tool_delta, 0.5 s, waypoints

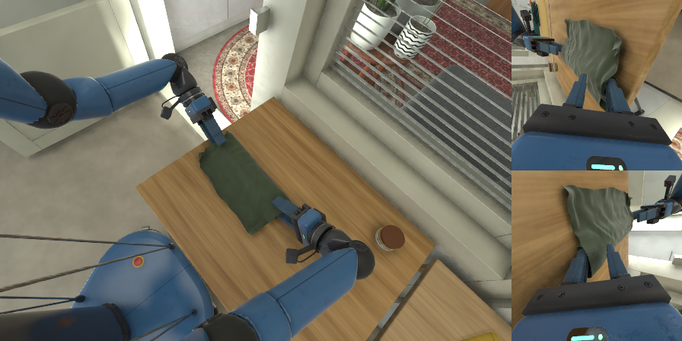R 127 646 206, -55 54 64, -35 -84 41, 37. L -49 643 403, 55 54 -64, -35 84 41, 38. Base. Camera 679, 9 90 43, 100 -9 0

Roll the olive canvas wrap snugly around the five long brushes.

R500501502500500500493 L500498503500500500492 B500500500
